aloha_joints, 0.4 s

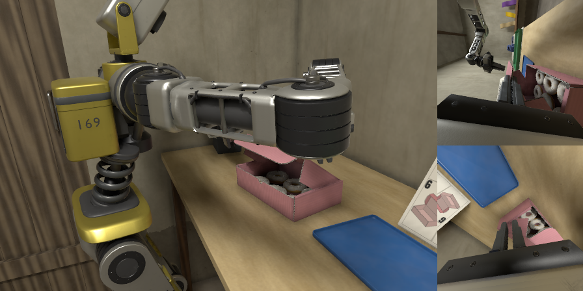R joints 91 74 -86 119 -90 78 -17, 416 -282 203, 23 16 -96, -87 48 -13, 10. L joints 88 46 -126 99 -157 -52 122, 379 39 175, -15 -99 -4, 19 1 -98, 2. Torso joints 426. Base. Camera -119 -773 477, 43 84 -32, 88 -47 -5
[1.533, 0.797, -2.204, 1.725, -2.743, -0.908, 2.130, 0.02, 1.580, 1.296, -1.497, 2.076, -1.579, 1.361, -0.292, 0.09, 0.426, 0.000, 0.000, 0.000]

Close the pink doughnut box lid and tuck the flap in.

[1.508, 0.803, -2.192, 1.732, -2.781, -0.850, 1.860, 0.00, 1.609, 1.207, -1.476, 2.054, -1.522, 1.472, -0.524, 0.07, 0.426, 0.000, 0.000, 0.000]
